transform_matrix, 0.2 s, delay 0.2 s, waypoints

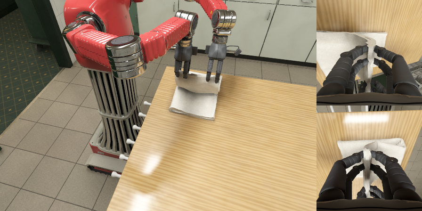R 423 -134 1025, 0 0 -100, 0 100 0, 2, tips 18 -14 146, 18 4 146, -18 1 146, -18 -15 146. L 555 -140 1025, 0 -35 -94, 0 -94 35, 1, tips 18 13 146, 18 -4 146, -18 -4 146, -18 14 145. Camera 550 -923 1641, -21 67 -72, 96 27 -3
right matrix: -1.000 -0.004 -0.003 0.423 -0.004 1.000 0.003 -0.134 0.003 0.003 -1.000 1.025; gripper: 0.002; thumb: 0.018 -0.014 0.146; index: 0.018 0.004 0.146; middle: -0.018 0.001 0.146; ring: -0.018 -0.015 0.146
left matrix: 1.000 0.002 -0.003 0.555 0.001 -0.938 -0.346 -0.140 -0.003 0.346 -0.938 1.025; gripper: 0.001; thumb: 0.018 0.013 0.146; index: 0.018 -0.004 0.146; middle: -0.018 -0.004 0.146; ring: -0.018 0.014 0.145

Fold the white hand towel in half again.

right matrix: -1.000 -0.005 -0.004 0.424 -0.005 1.000 0.002 -0.140 0.004 0.002 -1.000 1.018; gripper: 0.000; thumb: 0.018 0.017 0.127; index: 0.018 -0.038 0.112; middle: -0.018 -0.040 0.110; ring: -0.018 0.029 0.116
left matrix: 1.000 0.002 -0.005 0.556 0.000 -0.940 -0.342 -0.146 -0.005 0.342 -0.940 1.018; gripper: 0.000; thumb: 0.018 -0.020 0.126; index: 0.018 0.037 0.112; middle: -0.018 0.038 0.111; ring: -0.018 -0.028 0.116
